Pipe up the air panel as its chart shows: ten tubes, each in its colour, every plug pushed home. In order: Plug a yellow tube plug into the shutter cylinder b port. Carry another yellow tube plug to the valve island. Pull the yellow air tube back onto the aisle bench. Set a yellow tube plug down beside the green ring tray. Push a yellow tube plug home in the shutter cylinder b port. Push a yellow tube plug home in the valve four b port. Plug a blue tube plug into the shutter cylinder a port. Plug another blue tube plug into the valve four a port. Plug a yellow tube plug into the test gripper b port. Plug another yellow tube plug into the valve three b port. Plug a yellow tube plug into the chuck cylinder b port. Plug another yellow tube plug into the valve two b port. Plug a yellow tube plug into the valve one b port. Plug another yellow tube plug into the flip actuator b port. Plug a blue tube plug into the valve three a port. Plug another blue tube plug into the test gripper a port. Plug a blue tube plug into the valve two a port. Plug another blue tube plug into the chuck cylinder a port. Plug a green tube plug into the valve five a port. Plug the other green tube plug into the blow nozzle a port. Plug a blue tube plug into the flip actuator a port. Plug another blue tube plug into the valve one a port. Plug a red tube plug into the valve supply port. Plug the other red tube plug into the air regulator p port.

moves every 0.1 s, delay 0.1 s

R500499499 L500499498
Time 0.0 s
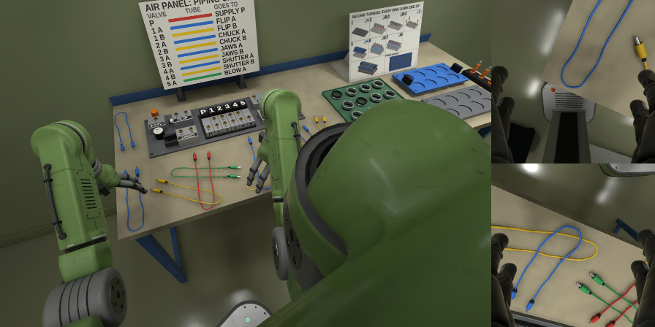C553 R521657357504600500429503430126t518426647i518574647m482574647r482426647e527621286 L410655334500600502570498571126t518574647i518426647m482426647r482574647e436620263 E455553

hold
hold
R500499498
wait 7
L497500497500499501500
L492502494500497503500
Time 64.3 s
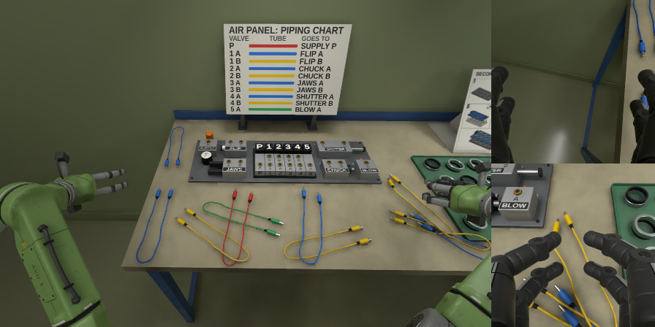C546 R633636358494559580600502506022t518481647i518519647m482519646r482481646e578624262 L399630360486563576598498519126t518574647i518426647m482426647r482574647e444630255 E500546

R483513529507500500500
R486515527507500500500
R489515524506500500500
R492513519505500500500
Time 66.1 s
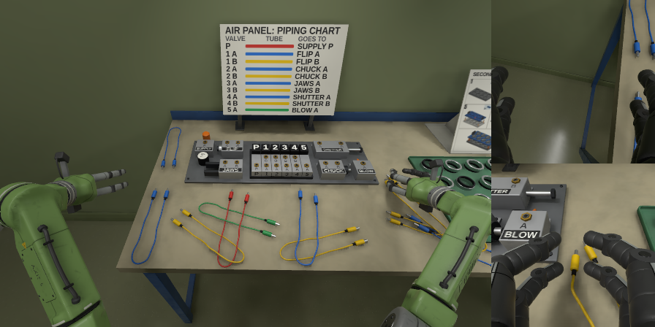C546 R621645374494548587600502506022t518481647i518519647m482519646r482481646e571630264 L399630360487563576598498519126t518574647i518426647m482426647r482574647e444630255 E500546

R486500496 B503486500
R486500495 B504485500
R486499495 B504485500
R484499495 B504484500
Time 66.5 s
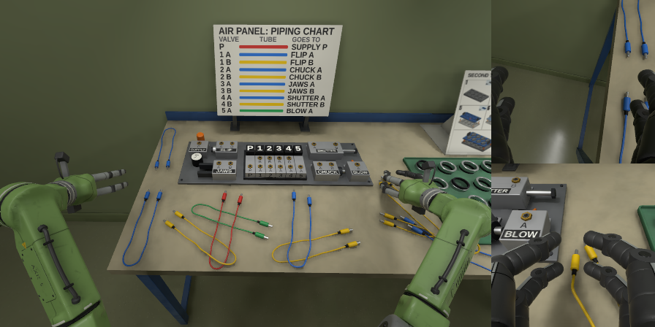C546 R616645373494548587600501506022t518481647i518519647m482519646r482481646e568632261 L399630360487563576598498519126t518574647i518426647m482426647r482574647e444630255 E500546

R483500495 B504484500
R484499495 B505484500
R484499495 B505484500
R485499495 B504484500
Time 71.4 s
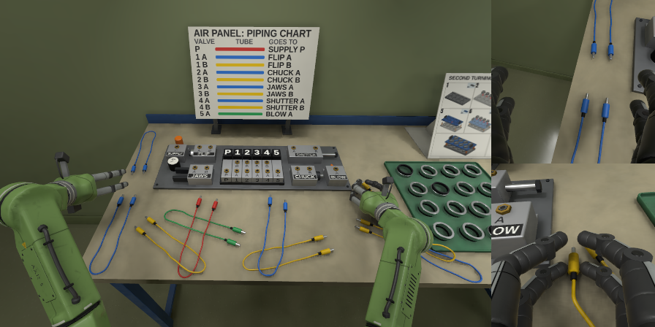C546 R597656373504542591600502495008t518488647i518512647m482514646r482486646e554638249 L399630360487563576598498519126t518574647i518426647m482426647r482574647e444630255 E500546

Rm500498500r500502500
hold
Rm500497500
hold
Rm500497500r500503500
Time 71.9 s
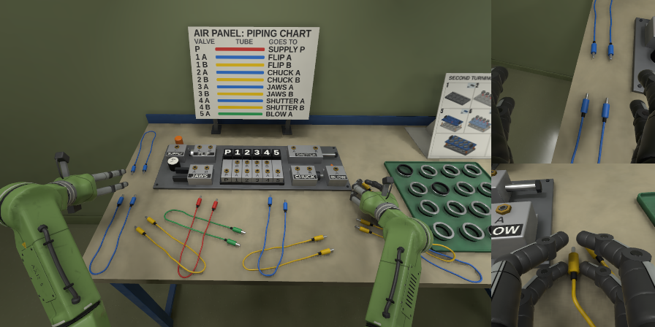C546 R597656373504542591600502495007t518488647i518511647m482514647r482487647e554638249 L399630360487563576598498519126t518574647i518426647m482426647r482574647e444630255 E500546

hold
Rm500497499
Rm500496499r500504499
R500498499
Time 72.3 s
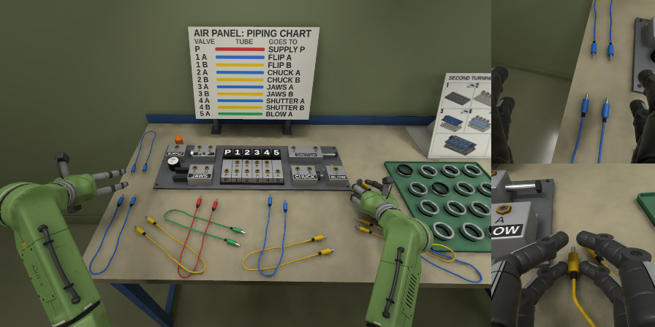C546 R597655373504542591600502495007t518488647i518511647m482513647r482487648e554638249 L399630360487563576598498519126t518574647i518426647m482426647r482574647e444630255 E500546

R501493499m500496498r500504498
R501486498
R501479497
R502474496501500500500m500495498r500504498
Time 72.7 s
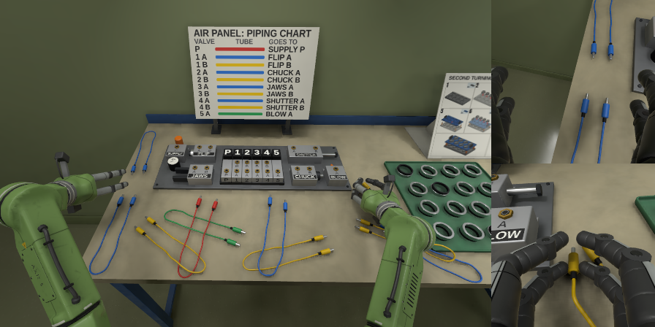C546 R597653373504542591600502495007t518488647i518511647m482513647r482487647e555637249 L399630360487563576598498519126t518574647i518426647m482426647r482574647e444630255 E500546

R503472495502500500500
R504473493503501500500r500505498
R504474491503501500500
R505474490504501500500
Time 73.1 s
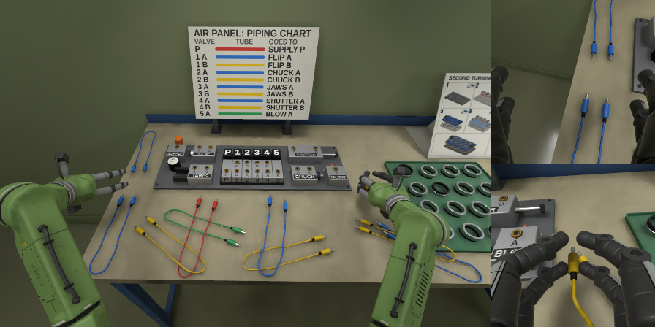C546 R598642371505540592600502494007t518488647i518511647m482513647r482487647e555635249 L399630360487563576598498519126t518574647i518426647m482426647r482574647e444630255 E500546

R506475489505501499500m500495498
R507475488505501499500
R507475488505502499500m500494498
R507475488506502500500r500506498
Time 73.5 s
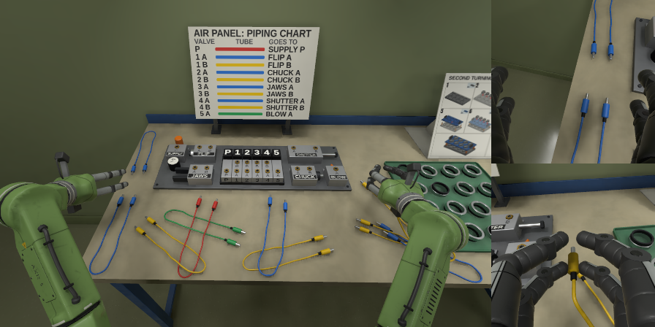C546 R601632367506534594600501493007t518488647i518511647m482513647r482487647e554634247 L399630360487563576598498519126t518574647i518426647m482426647r482574647e444630255 E500546

R506477487506502500500
R506477487506502499500
R506476487505502499500e498504497 Le500499500
R506475487505502499500
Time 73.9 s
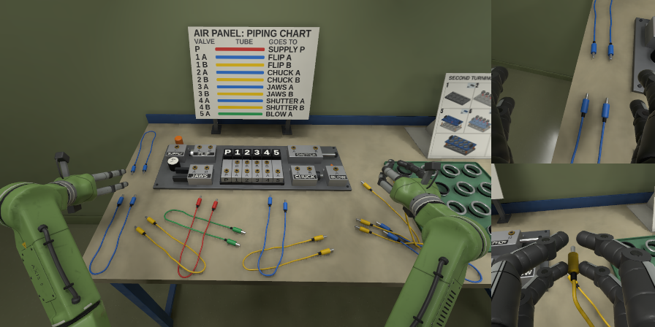C546 R603621362509526596599501490007t518488647i518511647m482513647r482487647e552633244 L399630360487563576598498519126t518574647i518426647m482426647r482574647e444630255 E500546

R506475487505502499500
R506476487505503499500r500507498
R505476487505503499500
R505476487506503499500m500493498
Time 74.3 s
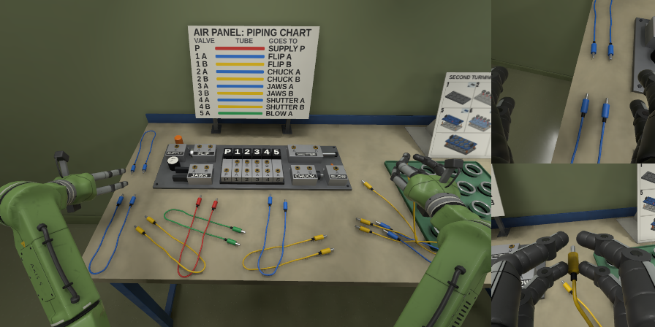C546 R606610357513519597599501487007t518488647i518511647m482513647r482487647e551633243 L399629360487563576598498519126t518574647i518426647m482426647r482574647e444629255 E500546

R500499499500500500500
Rr500507497
hold
hold
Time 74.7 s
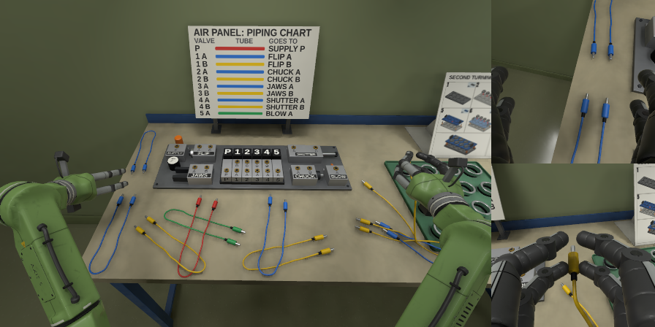C546 R606609356513519597599500486007t518488647i518511647m482513647r482488647e551633243 L399629360487563576598498519126t518574647i518426647m482426647r482574647e444629255 E500546

Rm500492497
hold
hold
hold
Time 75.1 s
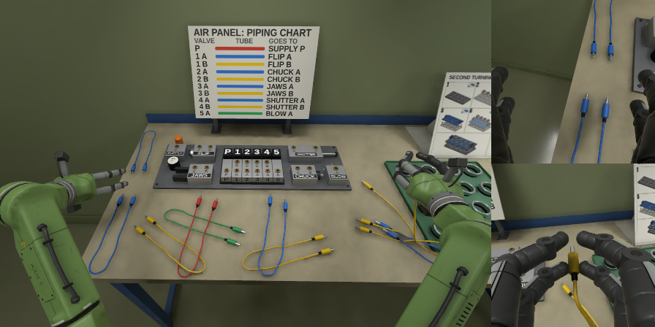C546 R606609356513519597599500486007t518488647i518511647m482513647r482488647e551633243 L399629360487563576598498519126t518574647i518426647m482426647r482574647e444629255 E500546

hold
Rm500492496
hold
Rm500492496
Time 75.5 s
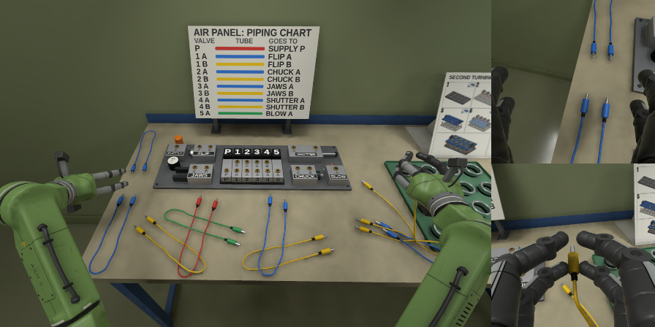C546 R606609356513519597599500486007t518488647i518511647m482513647r482488647e551633243 L399629360487563576598498519126t518574647i518426647m482426647r482574647e444629255 E500546

hold
Rm500491497
hold
Rr500508497
